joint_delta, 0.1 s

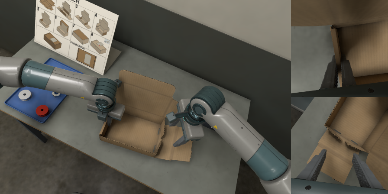R joints 84 58 -80 114 -88 94 -53, 536 -313 132, -2 6 -100, 94 33 0, 69. L joints 85 11 -96 97 -97 84 -98, 554 -39 33, 1 1 -100, -7 -100 -1, 9. Torso joints 658. Camera 266 -156 806, 51 -2 -86, 20 -97 14

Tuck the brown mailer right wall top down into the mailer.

R511526494482518499348496 L497499498496500499497493 T497
